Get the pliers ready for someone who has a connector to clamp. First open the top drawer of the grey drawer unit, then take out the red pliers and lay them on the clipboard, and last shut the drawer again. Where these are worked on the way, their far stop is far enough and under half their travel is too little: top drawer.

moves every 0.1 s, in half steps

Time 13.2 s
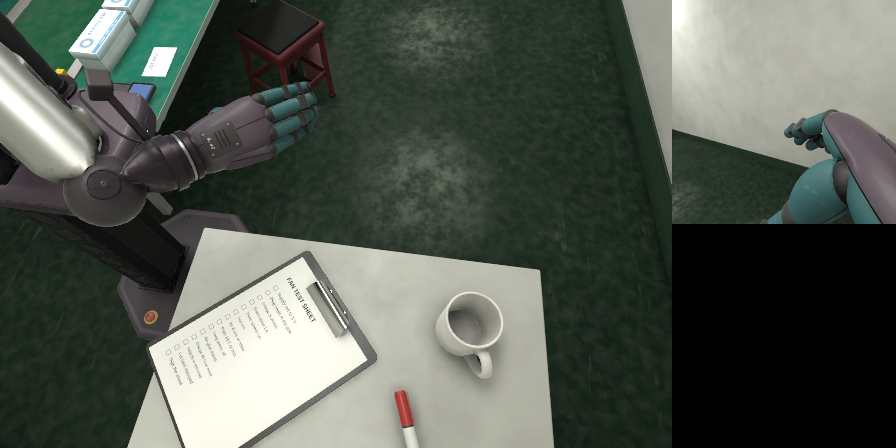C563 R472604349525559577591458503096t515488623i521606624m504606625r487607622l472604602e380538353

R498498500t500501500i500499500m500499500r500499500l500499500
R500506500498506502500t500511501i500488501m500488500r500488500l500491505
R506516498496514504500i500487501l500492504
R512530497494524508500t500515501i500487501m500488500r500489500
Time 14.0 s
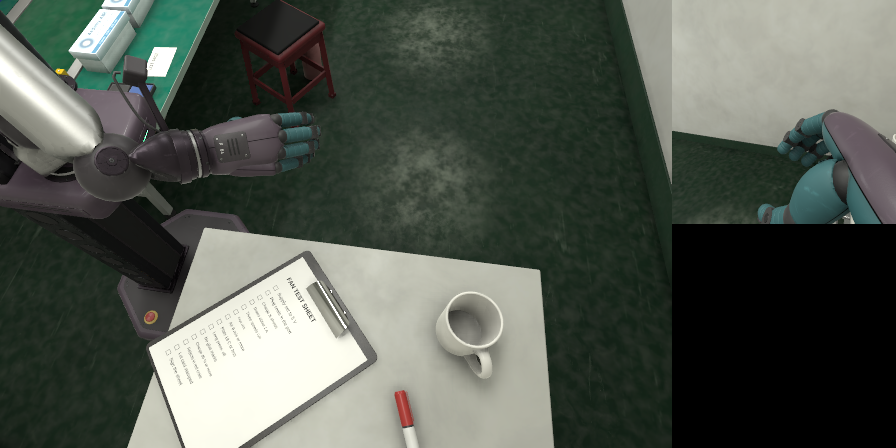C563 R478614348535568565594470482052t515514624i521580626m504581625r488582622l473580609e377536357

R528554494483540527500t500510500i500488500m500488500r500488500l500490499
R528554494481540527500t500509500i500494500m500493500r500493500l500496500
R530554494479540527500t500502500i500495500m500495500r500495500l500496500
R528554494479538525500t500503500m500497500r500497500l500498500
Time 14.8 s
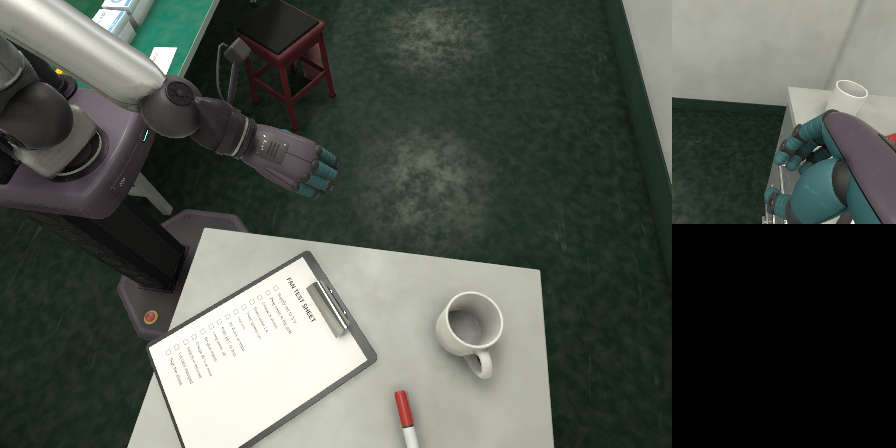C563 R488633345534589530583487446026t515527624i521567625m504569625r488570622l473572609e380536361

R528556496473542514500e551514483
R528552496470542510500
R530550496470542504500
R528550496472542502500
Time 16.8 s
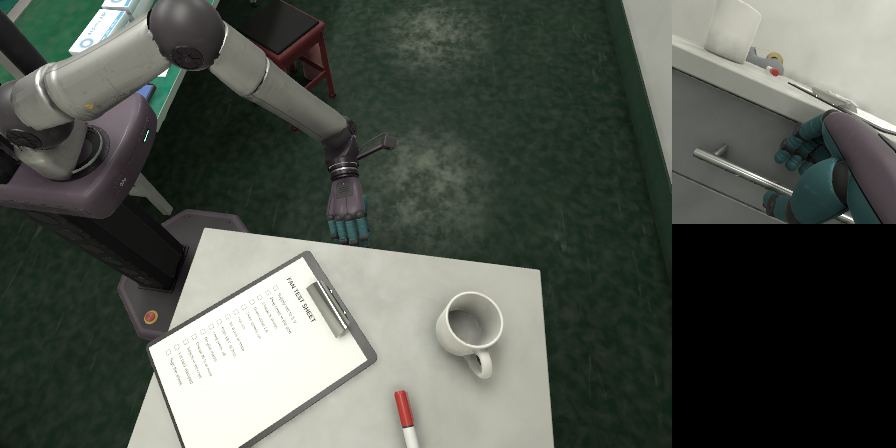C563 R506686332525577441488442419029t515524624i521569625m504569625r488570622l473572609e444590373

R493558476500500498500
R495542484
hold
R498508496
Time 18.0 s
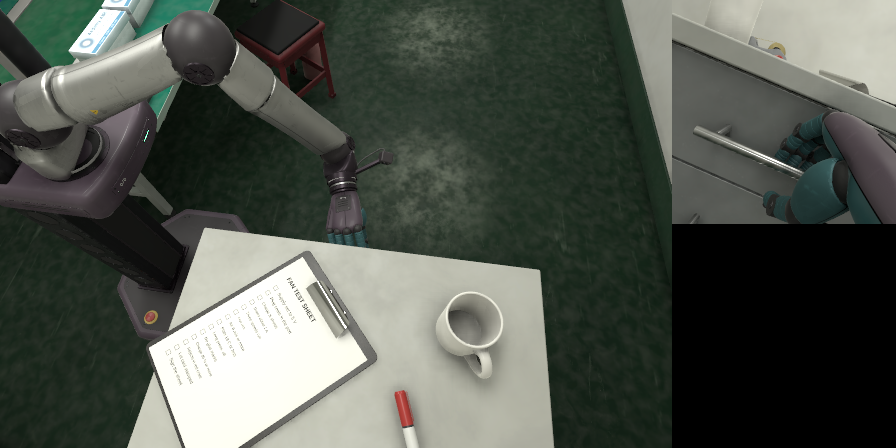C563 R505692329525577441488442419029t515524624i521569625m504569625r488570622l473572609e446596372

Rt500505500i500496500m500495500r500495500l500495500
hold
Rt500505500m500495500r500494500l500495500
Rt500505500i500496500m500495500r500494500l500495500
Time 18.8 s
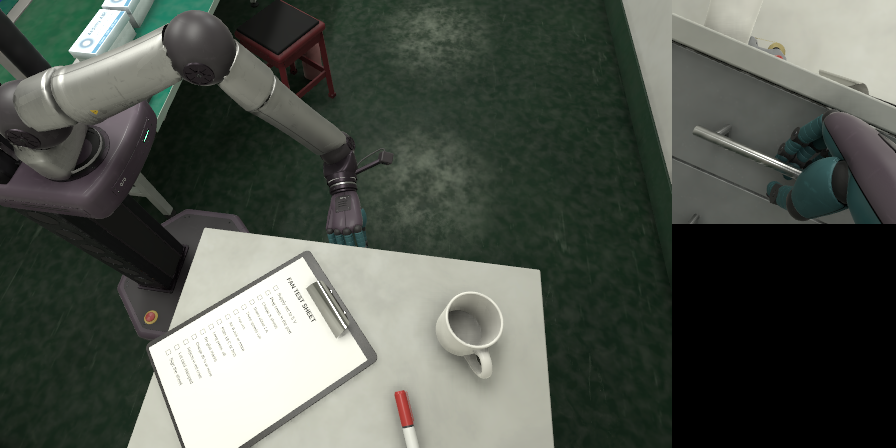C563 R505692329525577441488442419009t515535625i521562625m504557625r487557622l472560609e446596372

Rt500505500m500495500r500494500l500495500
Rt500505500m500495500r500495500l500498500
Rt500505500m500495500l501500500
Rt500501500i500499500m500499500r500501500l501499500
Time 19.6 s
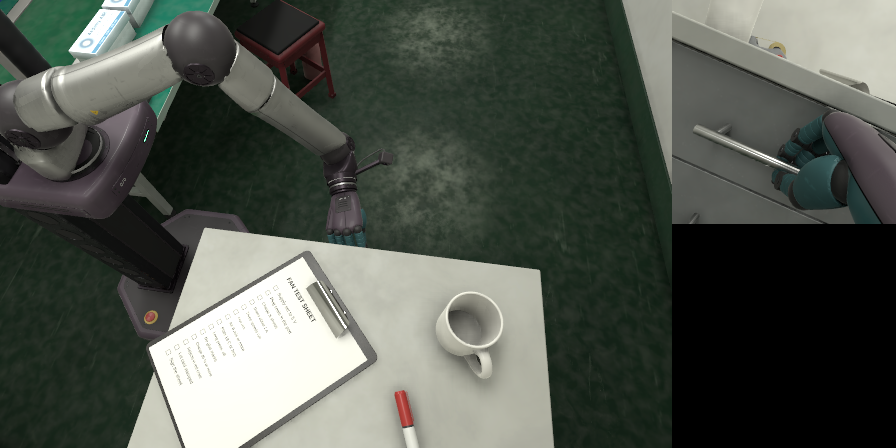C563 R505693329525577441488443419000t516548622i521560625m504550625r487551621l472558609e446596371

R504496530i500485494
R507496552500498494500l501497499
R510496576500496492500i499484494m500492496r501497499
R516494607499494490500t503522488i499484494m500492496l501497499
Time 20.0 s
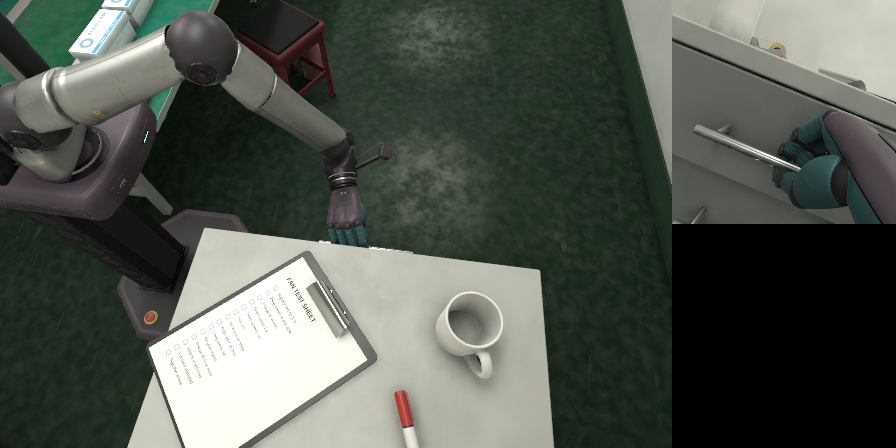C563 R506693335528577442487443419000t516549622i521561625m504551625r488551621l472559609e446597373

R519494629497492490500
R519494633495492488500
R517494629497494488500m501494497l499500500
R517494629497494486500
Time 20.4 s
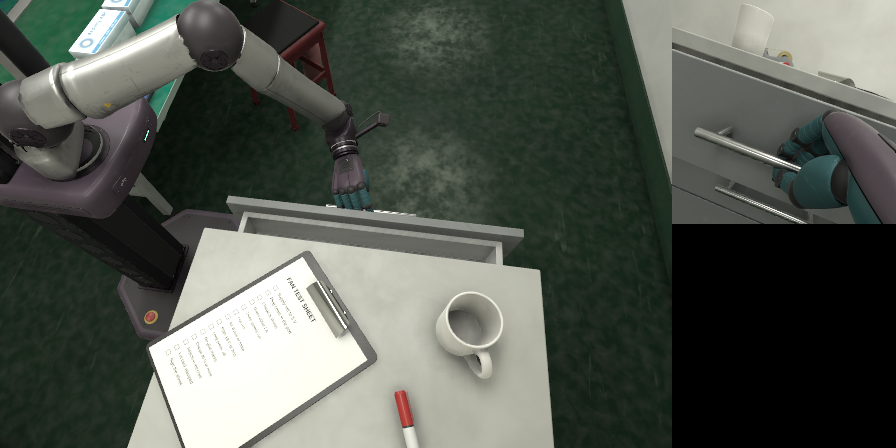C563 R510693357534574442488443419000t516549622i521561625m504549624r488549621l472557609e446600384

R517494633497492486500
R519494635497492486500
R519492637497490488500
R519492637497490488500
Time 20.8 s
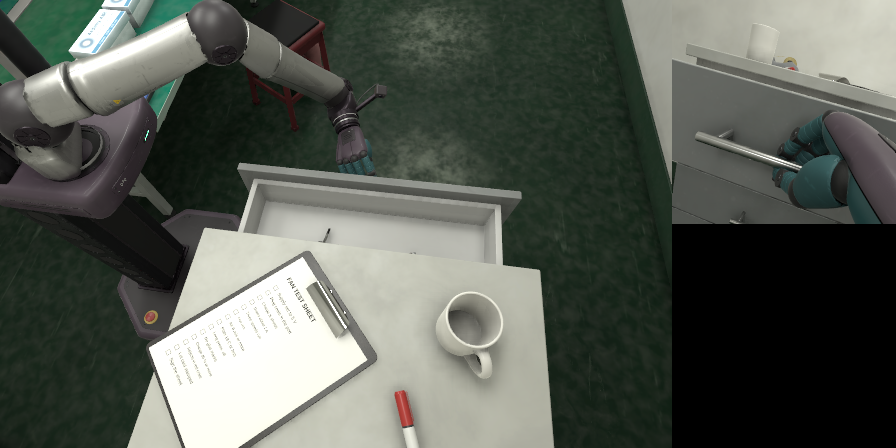C563 R513693378542571443488443419000t517550622i521561625m504548624r488549620l472558609e444607395

R517492635497490486500
R517492633497492486500
R517492627497492488500
R514492613497492488500
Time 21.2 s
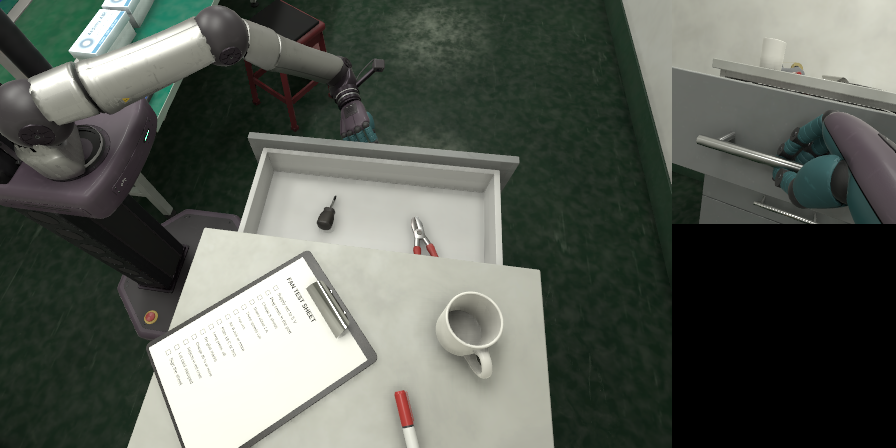C563 R517693399548567444487442419000t517550621i521561625m504548624r488549620l472558609e441617407

R511492598497492490500i499483494m500497498r500499500l501499500
R508492576500494492500
R505490556500496494500
R502490536
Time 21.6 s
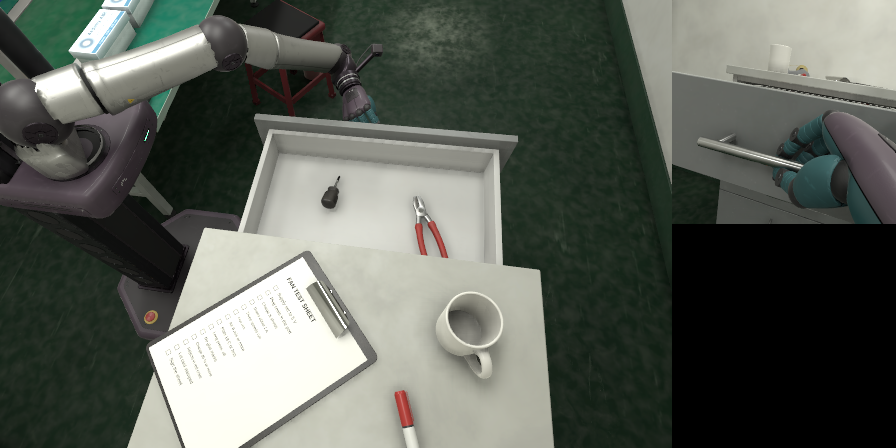C563 R519693411552566445487443419000t517550621i522561625m504547623r488548620l473557609e437626414

R499490518
Rt502521488m501496498r500499500
hold
hold
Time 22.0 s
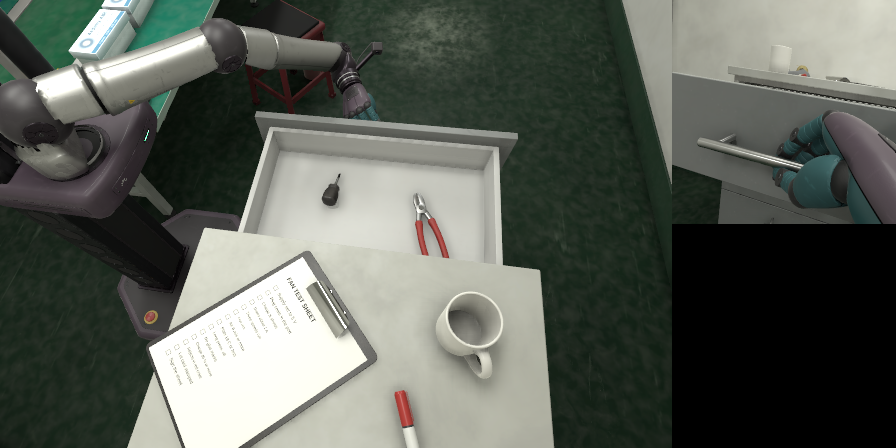C563 R519693412553565445487443419000t517550621i522561625m505546623r488547620l473557609e436628415

Rt501515493i498488496m500497499
R496486504t500504498i499496499m500499500
R496476506t500499500i500501500m500501500r500502500l500501500
R498464508t500497500i501503500m500504500r500504500l500504500
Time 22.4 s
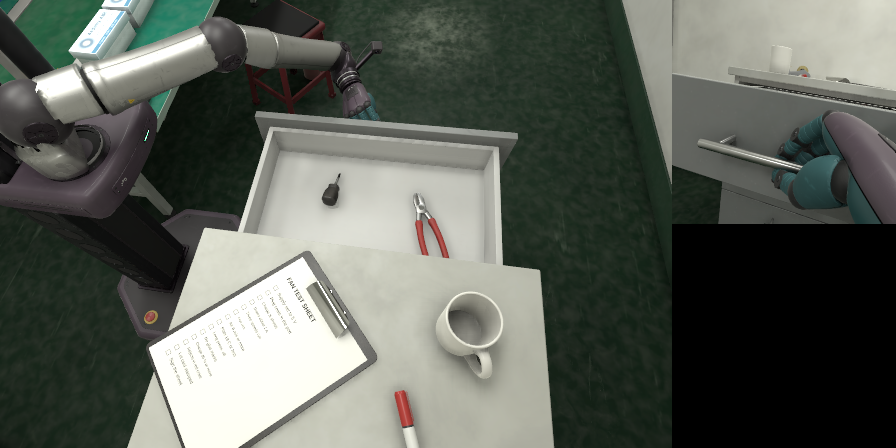C563 R519693413553565446488443419000t516547622i521563626m504547623r488548620l473557609e436628415

R499442514498498498500t500494500i501505500m500507501r500508500l500506500
R503420516498496500500t500482501i500513499m500518501r500516501l499512500e497438510
R507400516496488508500t500482499m500515499r500513501l500509500
R509394512495478518500t500484500i499504500m500515498r500509500l500507500
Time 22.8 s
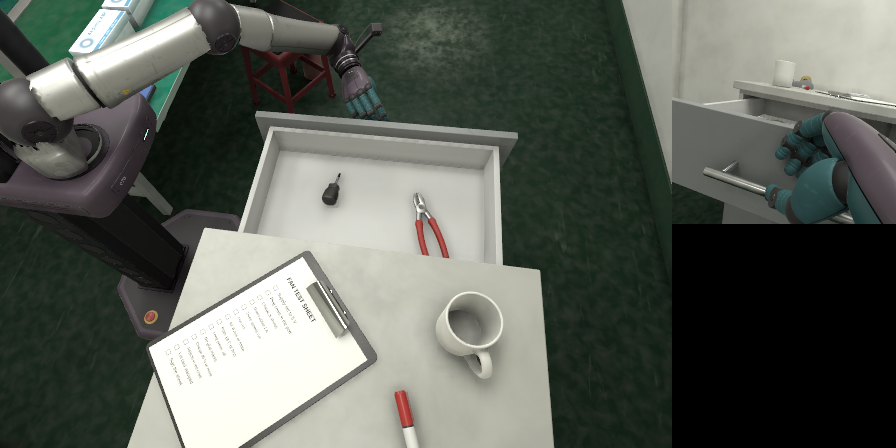C563 R519680416553566447493441419028t516528623i522575625m504565624r488563621l473569609e436618416

R512404503491472527500t499494500i499495500m500507500r499507500
R514408495490468529500t500500501m500501501
R513418489490466531500
R513426479490466531500
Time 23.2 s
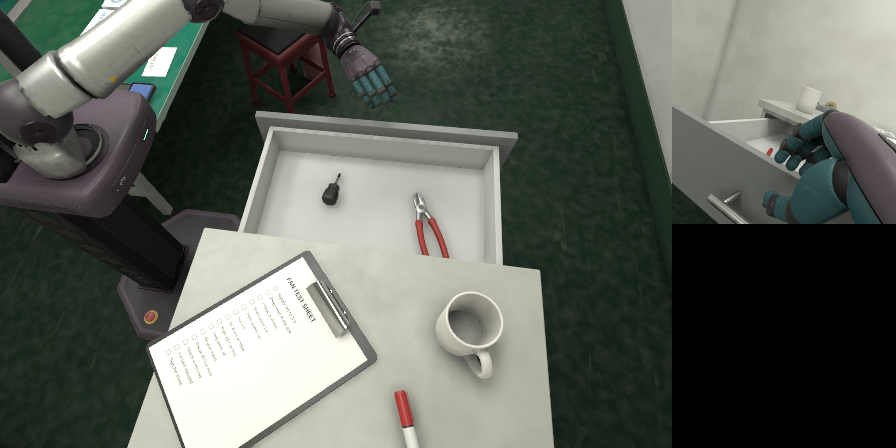C563 R522666415551572453517438424029t515525624i521569625m504569625r487569621l473570609e435599412

R514442465490466531500m500499500
R515454453490466531500
R517468439490466533500
R516478429490466533500
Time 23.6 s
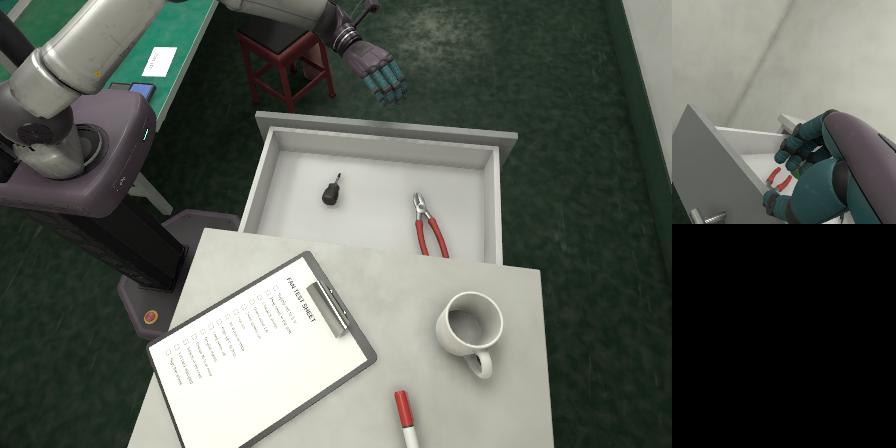C563 R525659408546578458543439434029t515525624i521569625m504569625r487569621l473570609e433583403

R518488421490466533500
R518494417492466530500
R519496413492466530500
R519496413492464530500
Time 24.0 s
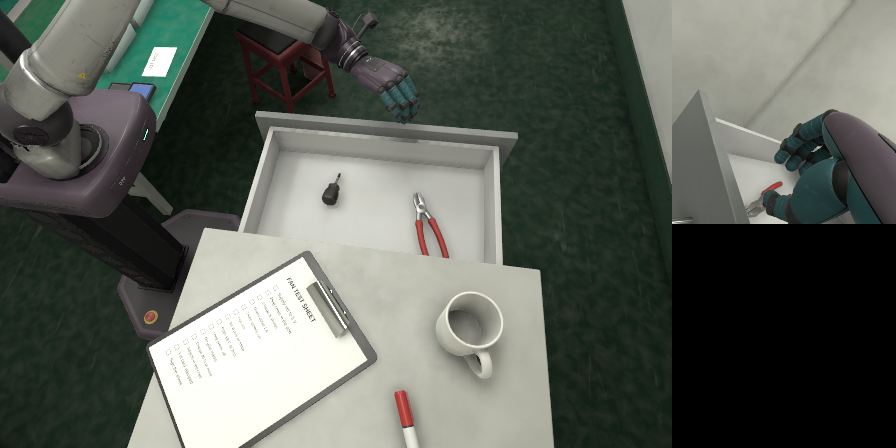C563 R528659394539584461566445448029t515525624i521569625m504569625r487569621l473570609e432573391

R519496413490464531500
R517496413490466531500
R519496413490466531500
R519496413490466531500
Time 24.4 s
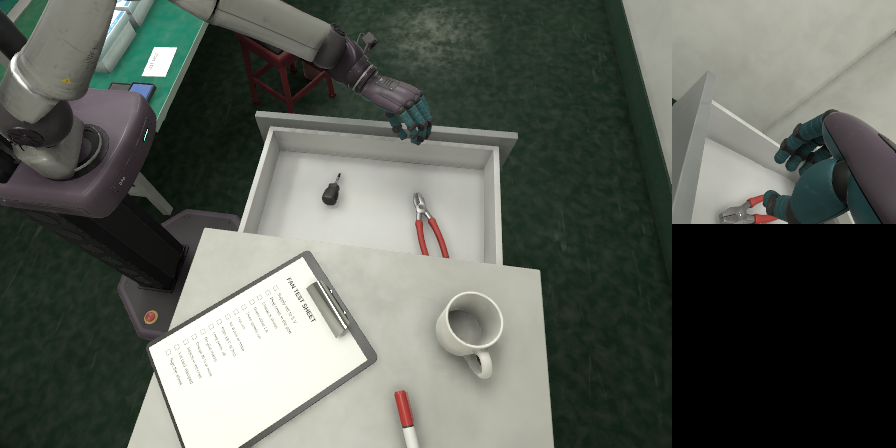C563 R532659380531588463583456466029t515525624i521569625m504569625r487569621l473570609e431567380

R519496413490464531500
R519498413492466530500
R520502417492466530500
R520508421492466530500
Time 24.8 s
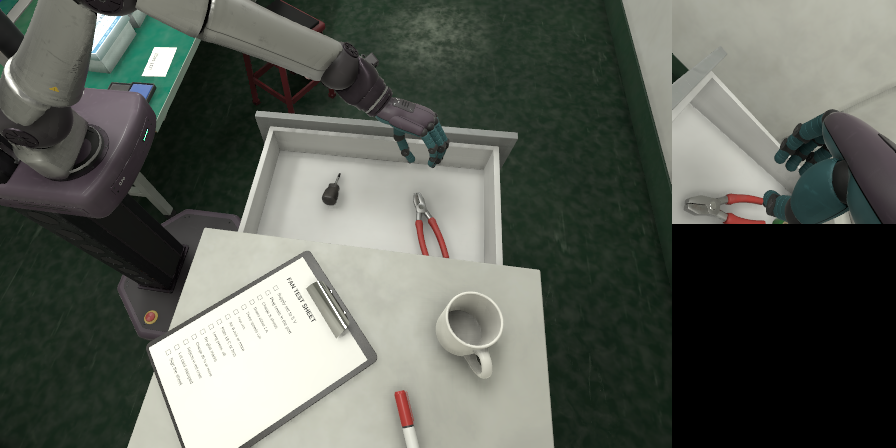C563 R535659366522590463595471486029t515525624i521569625m504569625r487569621l473570609e429565369

R518520429490464531500
R517532435490464531500
R515544445492466529500
R513552453491470527500
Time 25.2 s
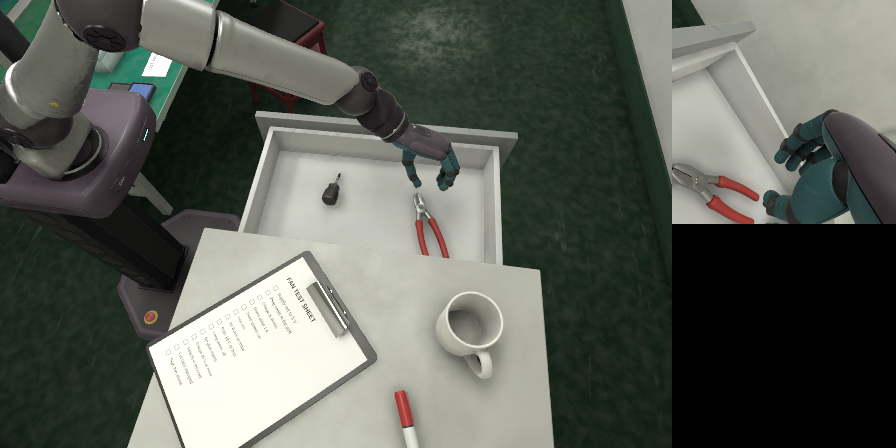C563 R538665356513591461599489507029t515525624i521569625m504569625r487569621l473570609e432569357

R510548465493474522500
R507540474495480518500
R503524484497488510500
hold
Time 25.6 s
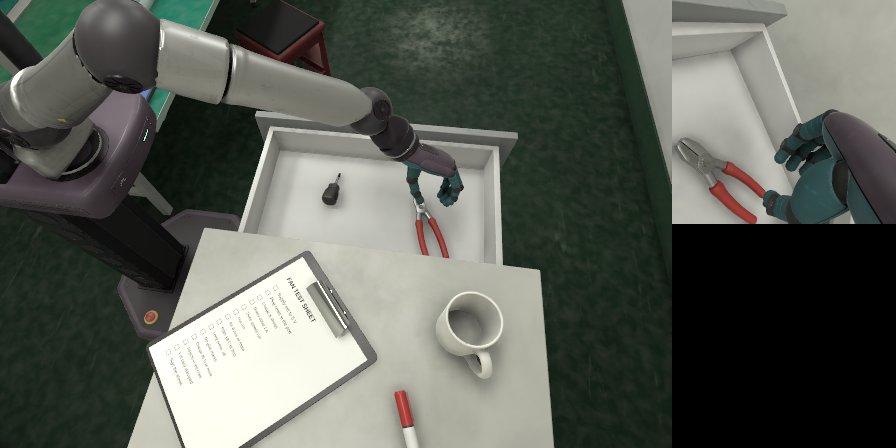C563 R540672351508591459598499518029t515525624i521569625m504569625r487569621l473570609e435576349

hold
R498498498500498500500
hold
hold
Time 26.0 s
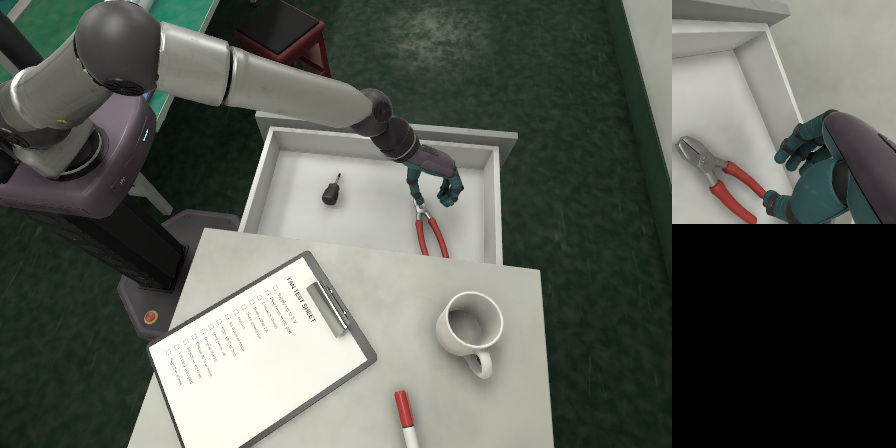C563 R540672351508591459598499519029t515525624i521569625m504569625r487569621l473570609e435577348

hold
Rt500499500i500502501m500499500
Rt499492501i499511502m500492496r500495498l500499500
Rt499478502i497521502m501479478r501482486l503487495
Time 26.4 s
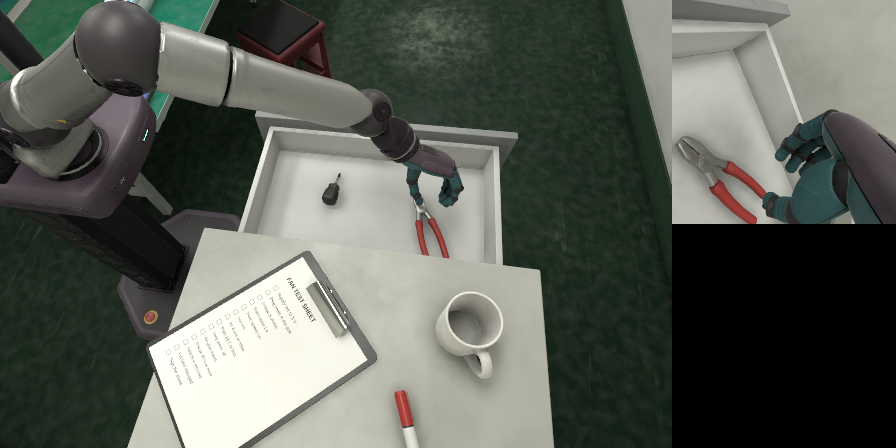C563 R540672351508591459598499519034t515521625i520575627m504563623r487566620l473570609e435577348

Rt500469500i495531499m502477461r502472466l506471480
Rt501474498m501487460r502478456l506470462
Rt501483496i498516496m501496472r501490464l502483461
Rt500492498i499506498l500496473
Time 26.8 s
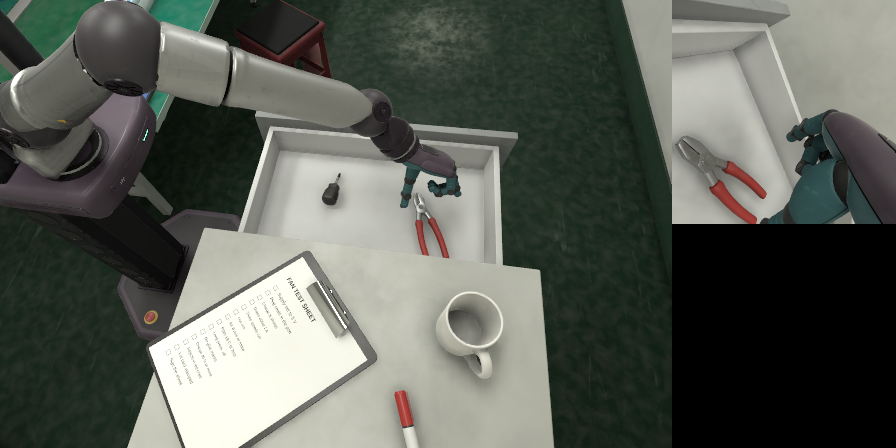C563 R540672351508591459598499519068t515491624i516604624m506544578r490540573l479538568e435577348

Ri499503499m500499495r501500494l500501490
Rr501500498
Rr500500498l501500498
Rr500501496l500501497
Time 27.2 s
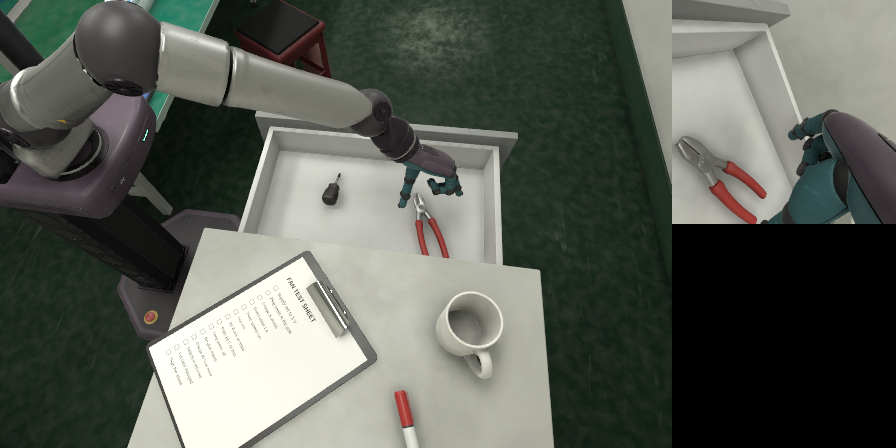C563 R540672351508591459598499519072t515488623i515606624m506544575r490540569l479538562e435577348

Rr500500498l501500498
Rr500500498l500500499
Rl500500499
hold
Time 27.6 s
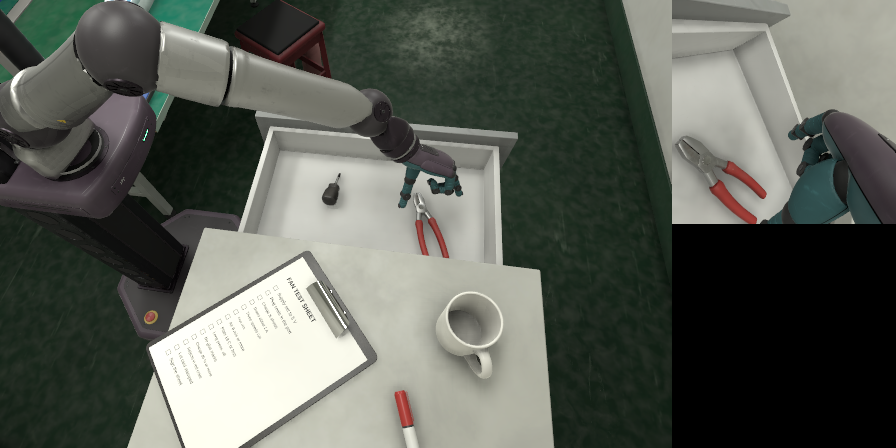C563 R540672351508591459598499519072t515488623i515606624m506544575r490540566l479539560e435577348

hold
hold
hold
hold
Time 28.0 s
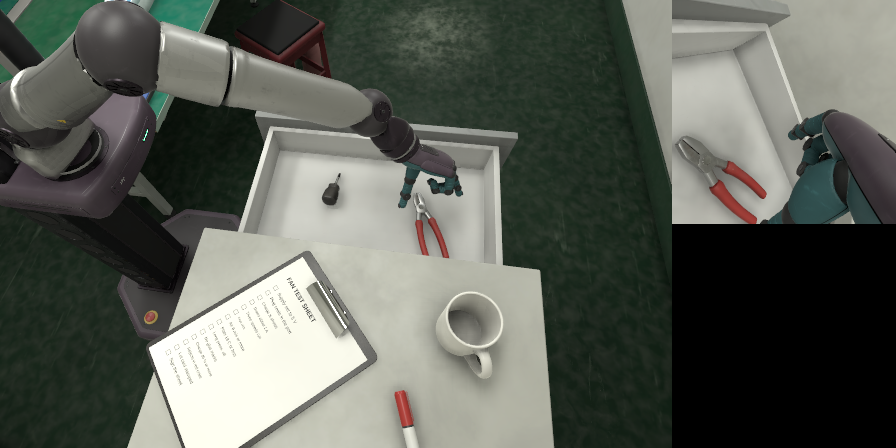C563 R540672351508591459598499519072t515488623i515606624m506544575r490540566l479539559e435577348

hold
hold
hold
hold
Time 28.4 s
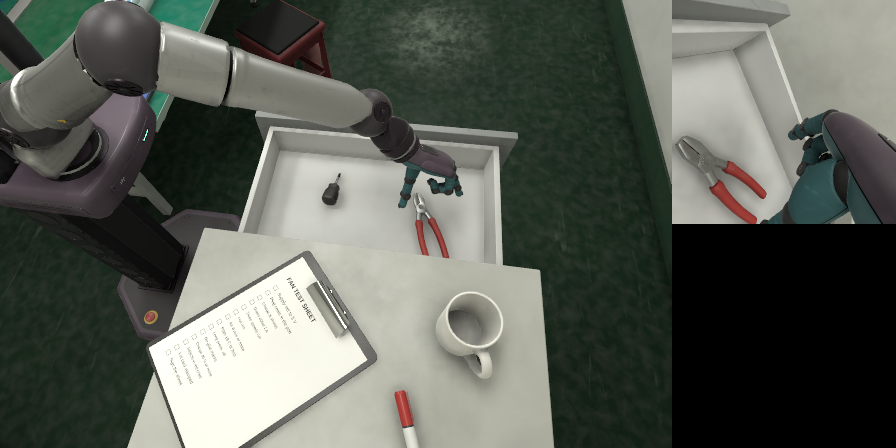C563 R540672351508591459598499519072t515488623i515606624m506544575r490540566l479539559e435577348

hold
hold
hold
hold
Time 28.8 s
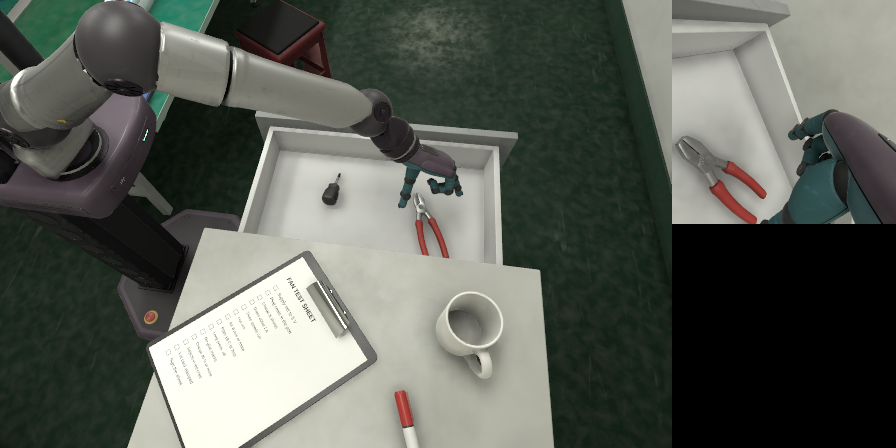C563 R540672351508591459598499519072t515488623i515606624m506544575r490540566l479539559e435577348

hold
hold
hold
hold
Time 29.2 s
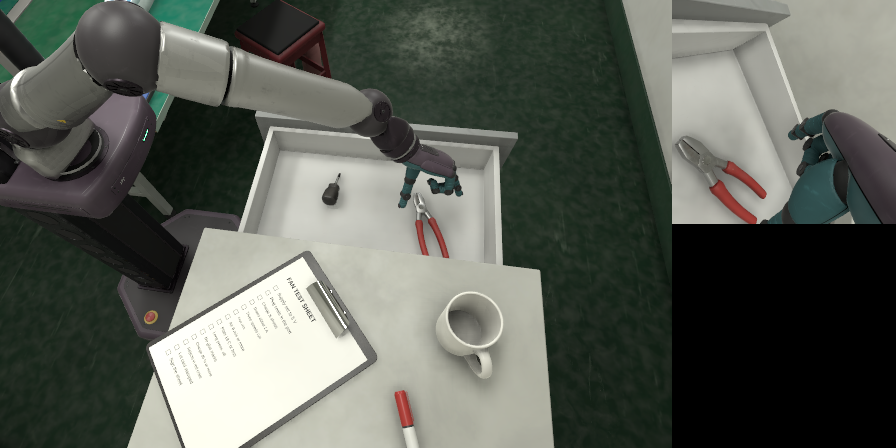C563 R540672351508591459598499519072t515488623i515606624m506544575r490540566l479539559e435577348

hold
hold
hold
hold
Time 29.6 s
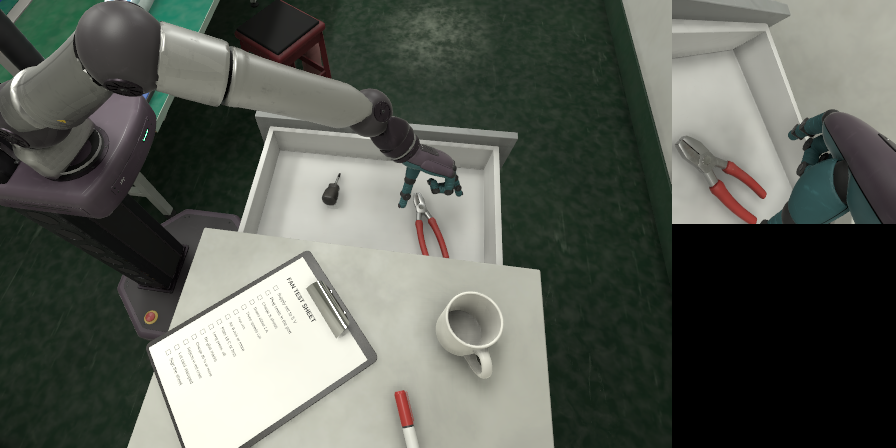C563 R540672351508591459598499519072t515488623i515606624m506544575r490540566l479539559e435577348

hold
hold
hold
hold
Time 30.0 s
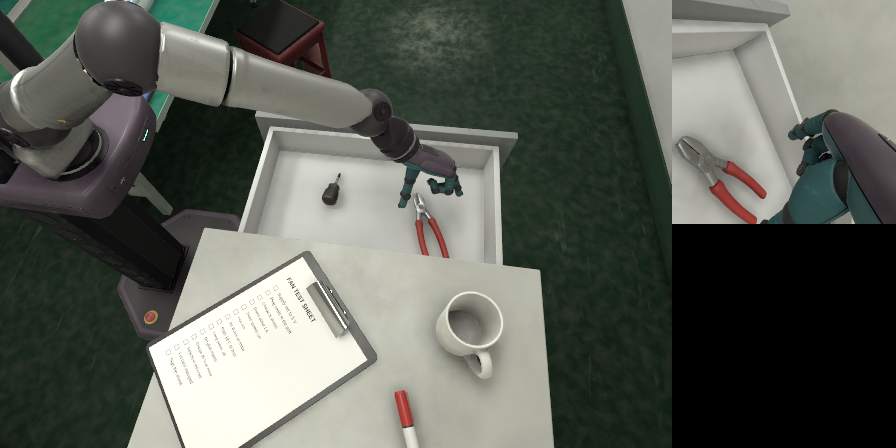C563 R540672351508591459598499519072t515488623i515606624m506544575r490540566l479539559e435577348

hold
hold
hold
hold
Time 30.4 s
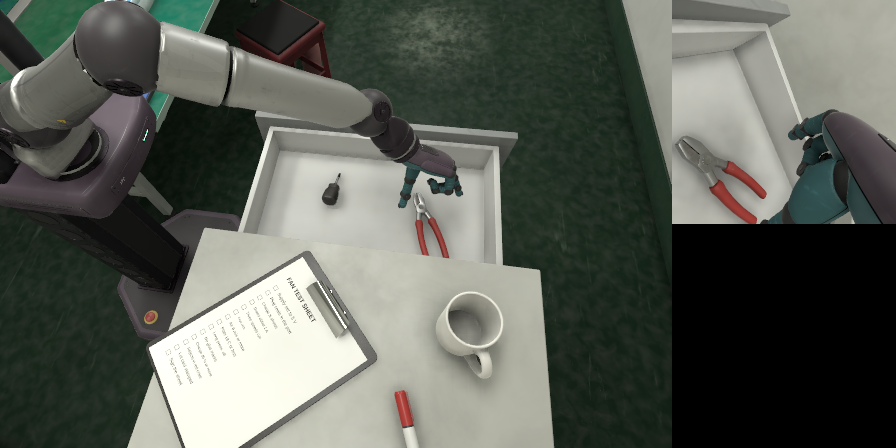C563 R540672351508591459598499519072t515488623i515606624m506544575r490540566l479539559e435577348

hold
hold
hold
hold
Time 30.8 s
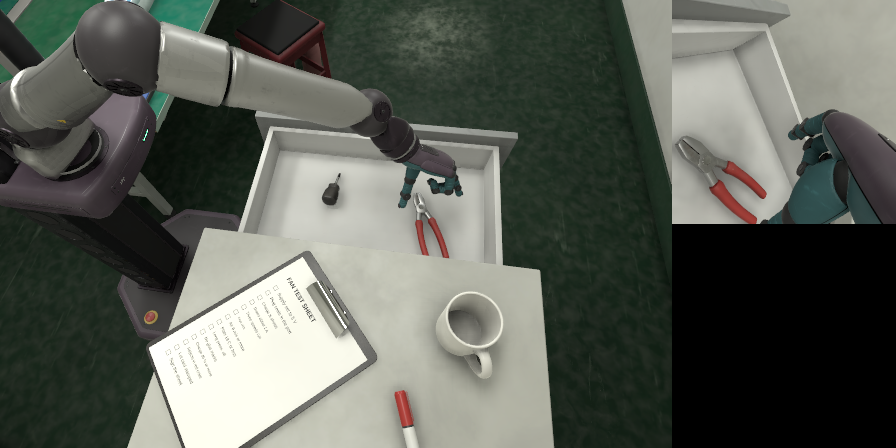C563 R540672351508591459598499519072t515488623i515606624m506544575r490540566l479539559e435577348

hold
hold
hold
hold
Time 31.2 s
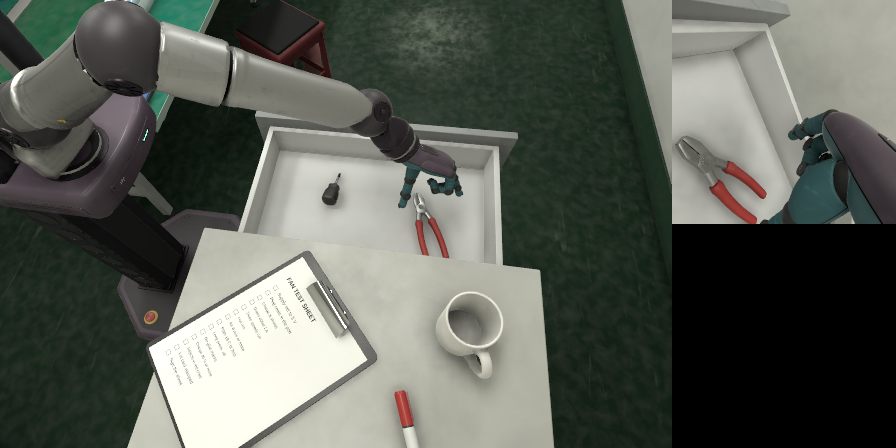C563 R540672351508591459598499519072t515488623i515606624m506544575r490540566l479539559e435577348

hold
hold
hold
hold
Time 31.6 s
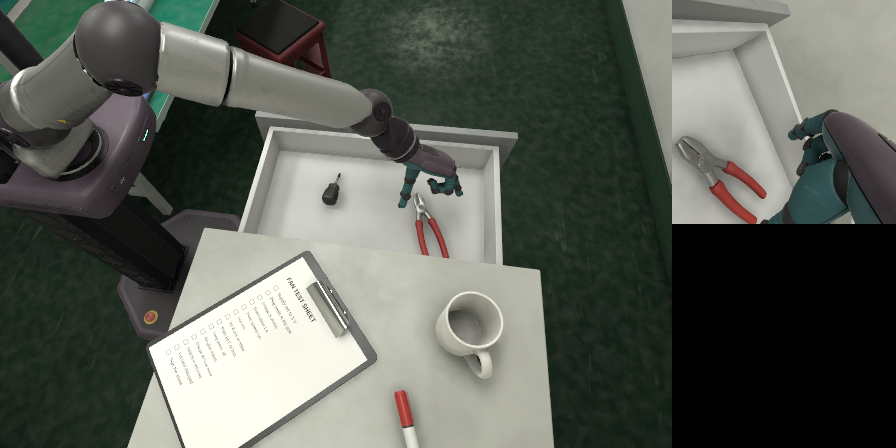C563 R540672351508591459598499519072t515488623i515606624m506544575r490540566l479539559e435577348

hold
hold
hold
hold
